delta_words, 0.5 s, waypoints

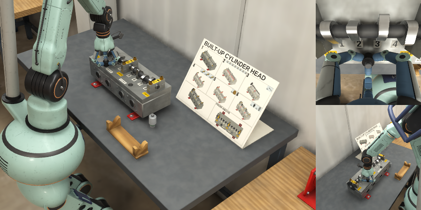R -225 1030 1589, 2 100 3, 15 2 -99, 23, tips 0 -20 132, 17 10 133, -17 9 133. Base. Camera 1988, 1 62 78, 100 -1 0

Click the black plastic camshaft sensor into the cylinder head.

R up 2 tipaway 0 open 16t500492500i507505499m494504499
